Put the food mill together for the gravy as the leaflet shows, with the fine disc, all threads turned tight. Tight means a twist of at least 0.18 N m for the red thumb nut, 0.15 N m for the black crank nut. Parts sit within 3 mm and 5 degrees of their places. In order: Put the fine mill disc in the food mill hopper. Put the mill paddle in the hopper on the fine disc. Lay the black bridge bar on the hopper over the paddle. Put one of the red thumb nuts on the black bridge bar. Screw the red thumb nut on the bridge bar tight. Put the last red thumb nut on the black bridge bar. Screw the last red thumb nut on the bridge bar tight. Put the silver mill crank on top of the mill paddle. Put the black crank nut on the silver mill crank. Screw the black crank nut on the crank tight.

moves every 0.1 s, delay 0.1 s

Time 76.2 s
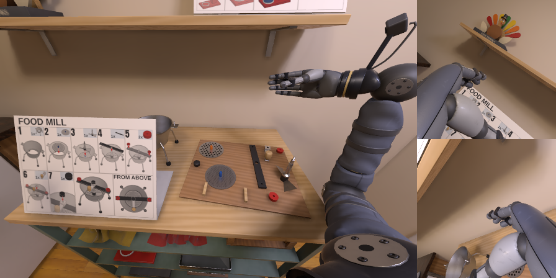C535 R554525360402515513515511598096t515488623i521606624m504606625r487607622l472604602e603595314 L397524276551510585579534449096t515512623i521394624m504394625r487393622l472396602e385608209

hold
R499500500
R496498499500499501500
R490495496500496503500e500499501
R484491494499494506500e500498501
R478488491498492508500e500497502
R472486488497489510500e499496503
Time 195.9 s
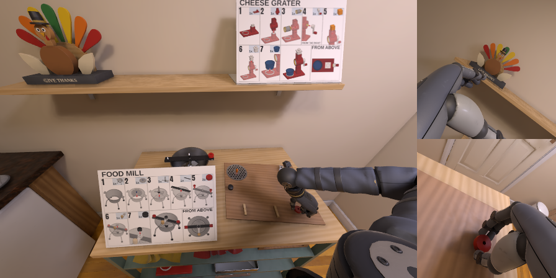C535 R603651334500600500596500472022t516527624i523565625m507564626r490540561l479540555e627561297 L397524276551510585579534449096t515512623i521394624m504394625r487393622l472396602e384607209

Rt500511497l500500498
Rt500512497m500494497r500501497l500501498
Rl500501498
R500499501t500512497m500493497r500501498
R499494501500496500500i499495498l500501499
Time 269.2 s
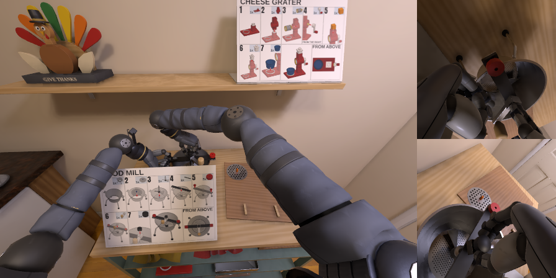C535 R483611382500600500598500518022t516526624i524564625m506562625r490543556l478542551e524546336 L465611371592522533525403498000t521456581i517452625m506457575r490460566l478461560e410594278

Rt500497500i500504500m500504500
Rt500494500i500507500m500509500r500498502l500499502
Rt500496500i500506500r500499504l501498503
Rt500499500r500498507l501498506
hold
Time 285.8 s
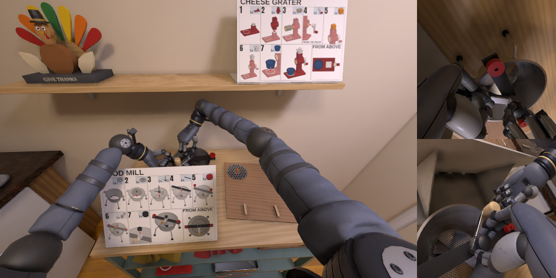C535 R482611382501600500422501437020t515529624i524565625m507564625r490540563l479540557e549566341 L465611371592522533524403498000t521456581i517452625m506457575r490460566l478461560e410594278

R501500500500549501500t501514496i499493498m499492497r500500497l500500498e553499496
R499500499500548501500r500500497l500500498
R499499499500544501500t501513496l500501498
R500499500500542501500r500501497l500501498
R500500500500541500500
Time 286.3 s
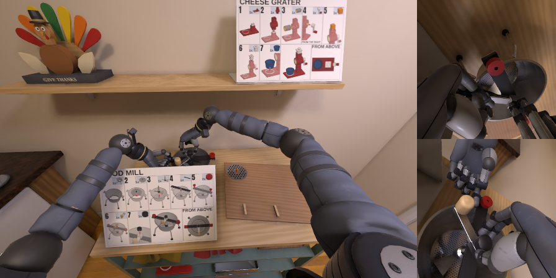C535 R482611382501600500401501516019t515530624i524565625m506564625r490540559l479540553e573565340 L465611371592522533525403498000t521456581i517452625m506457575r490460566l478461560e409594278

R500500500500541500500
R500499500500542500500r500501499l500501499
R500500500499544500500
R500500501500547500500
R500499501500551500500r499501499l500500499
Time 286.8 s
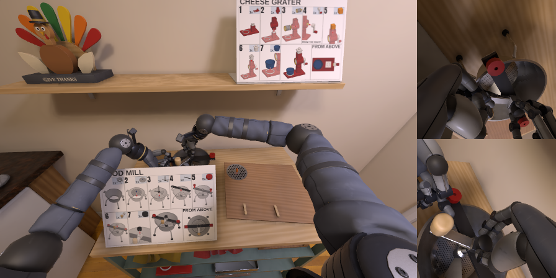C535 R482611382500600500441501581019t515530624i524565625m506564625r490542557l478542552e574561339 L465611371592522533525403498000t521456581i517452625m506457575r490460566l478461560e409594278

R500499500500555500500
R500500500500557500500e450499505
R500500500500557500500
R500499500500557499500
R500500499499557499500t502512497i499494499m500494498r500501500e444490495
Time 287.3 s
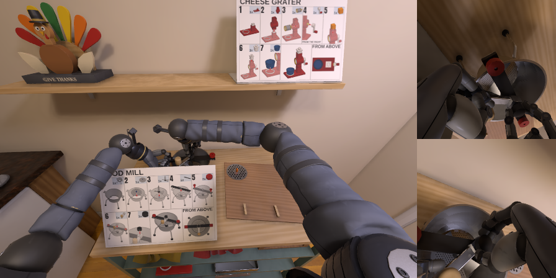C535 R482611383499600500536500593020t515529624i524564625m506564625r490542556l478542551e552562342 L465611371592523533525403498000t521456581i517452625m506457575r490460566l478461560e409594278

R500500499499541499500t501506499i500497499m500497499e461482495 Le501501500
R501499500500519500500t500499500i500501500m500501500r500499500
R502499500500506500500t500498500i500502500m500502500r500499500e496494499
Rt500497500i500503500m500503500
Rt500497500i500504500m500504500
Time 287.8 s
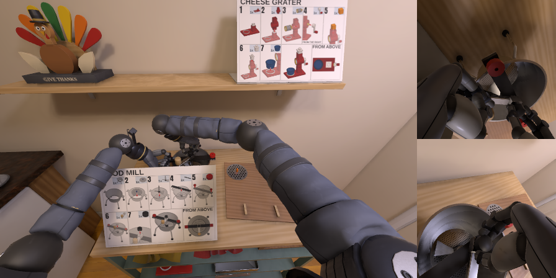C535 R482611382500600500583500556023t514527624i524566625m506565625r490542556l478542551e536558340 L465611371592523533525403498000t521456581i517452625m506457575r490460566l478461560e410594278

Rt500495500i500505500m500506500r500499502l500499501
Rr500499506l501498505
Rt501497500r500499506l501499504
Ri500501500r500499504l500500504
Rr500500502l500499504
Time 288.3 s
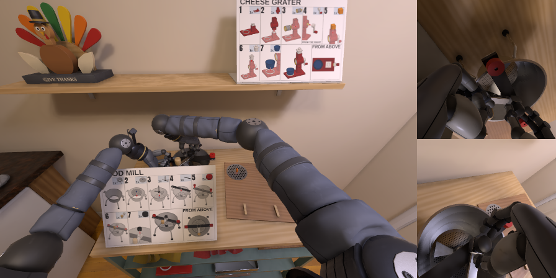C535 R482611382500600500583500556034t514522625i524571625m506571625r490541560l478540554e536557340 L465611371592522533525403498000t521456581i517452625m506457575r490460566l478461560e410594278

R500500499500499500500r500500502l501499504
R499500500500483500500r500500502l501499503e514488503 Le500500500
R499500500500460500500r500500502
R501499500500447500500r500500502l500500501
R502499499500444501500
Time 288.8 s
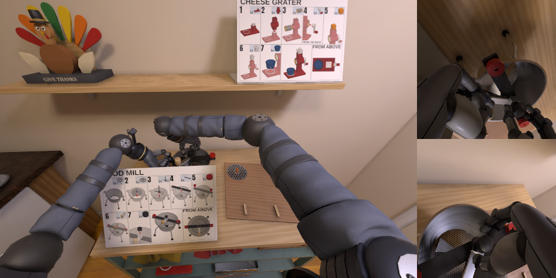C535 R482611383500600500571500570035t515521624i524572625m506572625r490540564l479539559e543554341 L465611371592522533524403498000t521456581i517452625m506457575r490460566l478461560e410594278

R501499500500443501500
R500500500500443501500e551500496
R499500500500446500500
R499499499500449501500
R500499499500453501500e525504495 Le500500500
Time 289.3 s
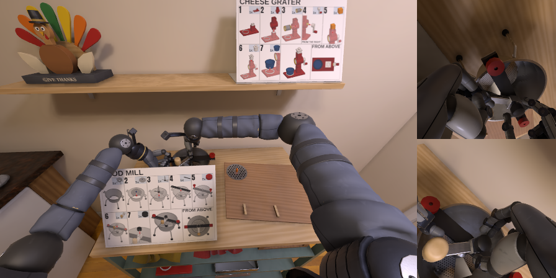C535 R482611382501600500466501594035t515521624i524572625m506572625r490541566l478539560e568553341 L465611371592523533525403498000t521456581i517452625m506457575r490460566l478461560e410594278

R500499501500458501500
R500499502500461501500
R500500501500462501500
R499500500500462501500
R499499500500462500500e485523503
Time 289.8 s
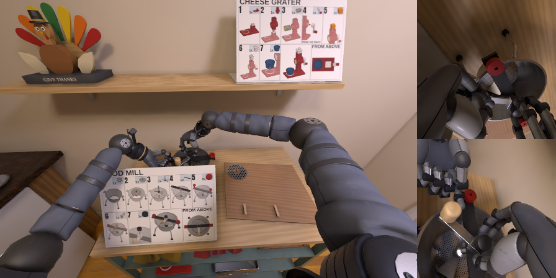C535 R482611382500600500409501542035t515521624i524572625m506572625r490541566l478539560e575557339 L465611371592523533525403498000t521456581i517452625m506457575r490460566l478461560e410594278

R500500500501460500500e478528503
R500501500500455500500
R500501500500452500500
R499500499500454500500
R499500499501457500500
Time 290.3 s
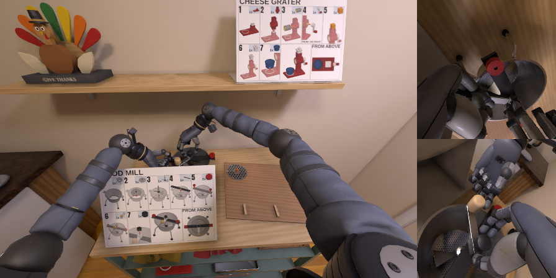C535 R482611382500600500406500465035t515521624i524572625m506572625r490541566l478539560e560567341 L465611371592523533525403498000t521456581i517452625m506457575r490460566l478461560e409594278

R500499500501463500500t500506500i500495500m501495500
R501499500501479500500
Rm500495500
Rt500505500i500495500m500495500
R501499500500500499500t500505500i500495500m500495500
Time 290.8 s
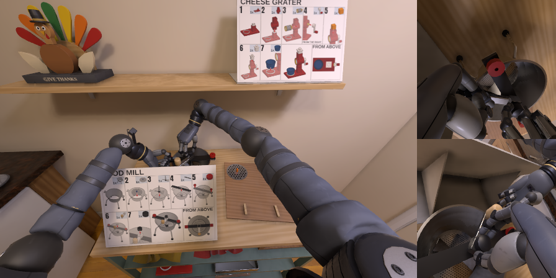C535 R482611382499600500435499424025t515527625i524567625m507567625r490541566l478539560e541565341 L465611371592522533524403498000t521456581i517452625m506457575r490460566l478461560e410594278

Rt500502500i500495500m500499500
R499500500i500499500m500498499
Rt500508498i499498499m500496498r500500499l501500499
Rt501512497i499496499m500494498r500500497l501500497
hold
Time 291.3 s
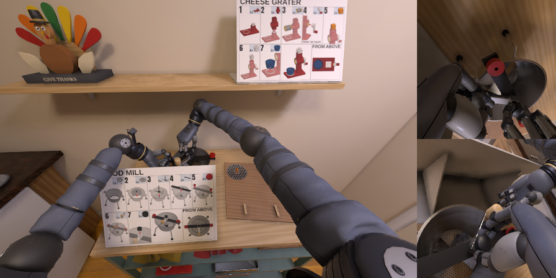C535 R482611382500600500435500424022t515528625i524564626m507565625r490541566l479539560e540564341 L465611371592522533524403498000t521456581i517452625m506457575r490460566l478461560e410594278

R500500500500505500500t501511497i499495499m499494498r500500497
R500500500500521500500r500500497l501500497e535504504
R501500501500536500500
R502500500500543500500t501511497i499495498m500494498r500500497
R501500500500547500500t501513497i499494498m500493498r500501497l500500498
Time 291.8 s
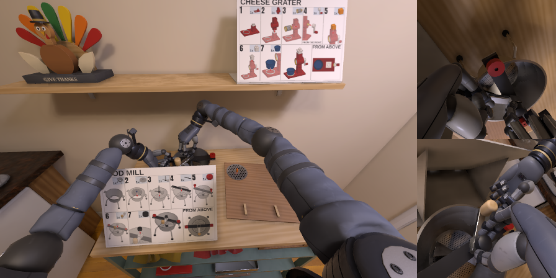C535 R482611382501600500416500445020t515529624i524564626m506565625r490540561l479539555e553566342 L465611371592522533524403498000t521456581i517452625m506457575r490460566l478461560e410594278

R500500500500548501500t501515496i499493498m500492497l500500498e548497494
R499499500501546501500r500501498l500501498
R500499500500543500500r500501498
R500499500500541500500l500501499
R500500500500541500500l500501499
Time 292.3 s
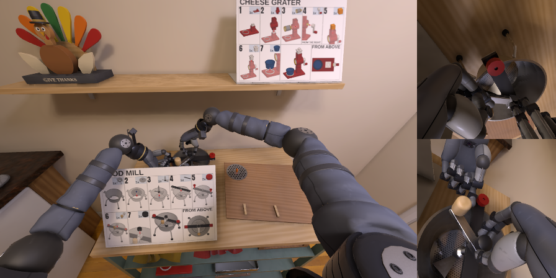C535 R482612382501600500403501526019t515529624i524563625m506565625r490541557l479540552e574564339 L465611371592522533525403498000t521456581i517452625m506457575r490460566l478461560e410595278

R500500500500541501500r499501499
R500500500500544500500
R500500500499547500500
R500500500500551500500
R500500500500554500500
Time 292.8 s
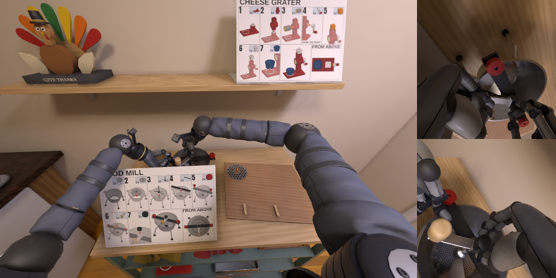C535 R482612382500600500451500587019t515529624i524563625m506565625r490542556l478541551e572561340 L465611371592523533525403498000t521456581i517452625m506457575r490460566l478461560e410595278

R500500500500557500500e454501505
R500500500499558499500
R500500500499558499500e446501499
R500500499499557499500e446489496
R500500499500549499500t501509498i499496499m500495499l500501500e454481494
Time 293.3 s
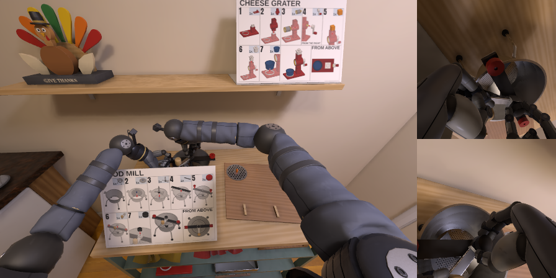C535 R482612383499600500551500586019t515529624i524563625m506564625r490542556l478541551e548562342 L465611371592523533525403498000t521456581i517452625m506457575r490460566l478461560e410595278

R500499500500528499500t500502500i500499500m500499500l500501500e473484495 Le500499500
R501499500500510500500t500499500i500501500m500501500l500499500
Rt500498500i500503500m500502500l500499500
Rt501497500i500504500m500504500
Rt501495500i500507500m500506500r500499501l501500501
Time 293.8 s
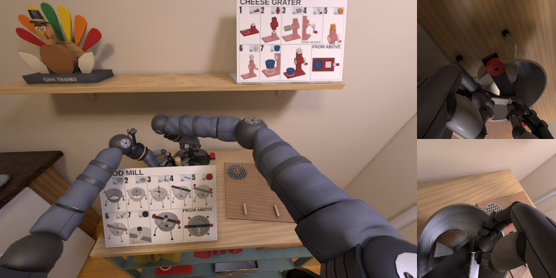C535 R482611382500600500584500554023t514527625i524564625m506566626r490542556l478541551e535556340 L465611371592523533525403498000t521456581i517452625m506457575r490460566l478461560e410594278

Rt501494499i500506500r501497503l501498503
Rt500496500r500498506l501499505
Rt500499500r500500505
Rr500500503l500500502
Rr500500502l500500502
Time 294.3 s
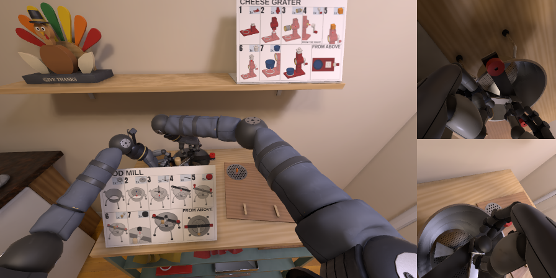C535 R482611382500600500584500554036t515521625i524572625m506572626r490540561l478539556e535556340 L465611371592522533525403498000t521456581i517452625m506457575r490460566l478461560e410594278

Rr500500502
R499500500500492500500r500500502e505492501
R500500500500472500500r500500502l501500502e522483504
R501499500500456500500r500500502
R502500499500449501500
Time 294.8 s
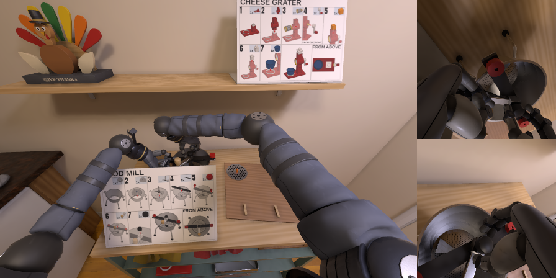C535 R482611383500600500566500575035t515521625i524572625m506572626r490540565l479539558e540552341 L465611371592522533524403498000t521456581i517452625m506457575r490460566l478461560e410594278

R501499500500448501500r500500501
R500500500500448500500
R499500500500448500500e544501497
R499500499500448501500
R500499499500451501500
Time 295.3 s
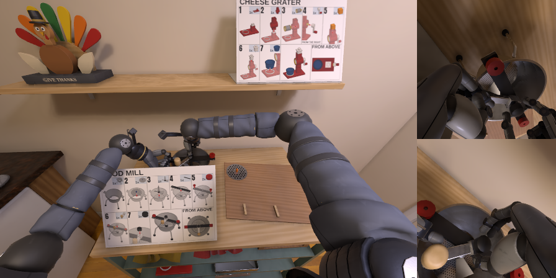C535 R482612382501600500476500597035t515521625i524572625m506572626r490540566l479539559e564551341 L465611371592522533525403498000t521456581i517452625m506457575r490460566l478461560e410595278

R500500500500456501500e523502495
R500500501500460501500
R499499501500462501500
R499499501499463501500
R500500501500462500500
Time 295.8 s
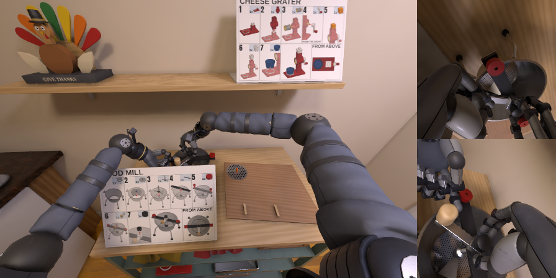C535 R482611382500600500414500551035t515521625i524572625m506572626r490540566l479539559e575553339 L465611371592523533525403498000t521456581i517452625m506457575r490460566l478461560e410594278

R500500500501460500500e488525503
R500500500500458500500e479532503
R500501500500455500500
R500501500500451500500
R499500499500451500500
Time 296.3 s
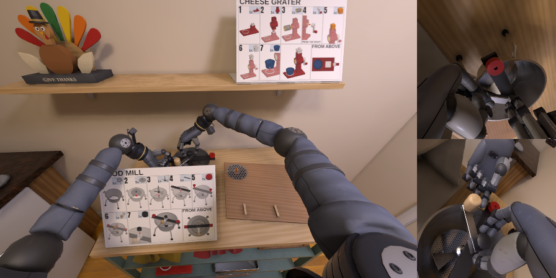C535 R482611382500600500403500476035t515521625i524572625m506572626r490540566l479539559e566565341 L465611371592523533525403498000t521456581i517452625m506457575r490460566l478461560e409594278

R499500499501456500500
R500500500501461500500t500502500i499499500m500498500
R501499500501472499500t500506500i499495500m500494500
R500499499501487499500t500506500
R501499500t500506500i500495500m500494500
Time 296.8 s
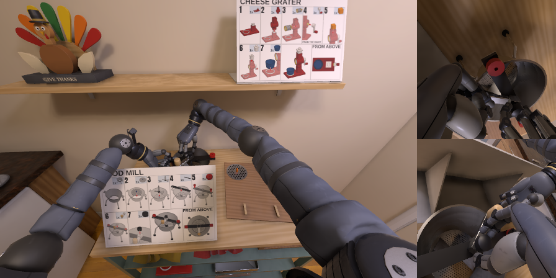C535 R482611382499600500439499421029t515525625i523569626m506568626r490540566l479539559e539564340 L465611371592522533524403498000t521456581i517452625m506457575r490460566l478461560e410594278

Rt500506500i500495500m500494500
Rt500500499i500495500m500494500
Ri500494500m500499499
Rt501507498i500499499m500497498
Rt501515497i500498499m500496498r500500498l500500499
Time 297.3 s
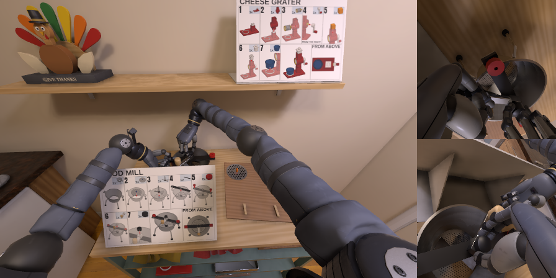C535 R482611382500600500440500420023t515525625i524562626m506563626r490540566l479539559e537563340 L465611371592523533525403498000t521456581i517452625m506457575r490460566l478461560e410594278

Rt502518496i499497498m500494498r500500497l500500497
Rt501513497m500494498l501500497
R500500501500510500500r500500497
R500500500500525500500r500500497l501501498e542505507
R501500500500536500500l500500498
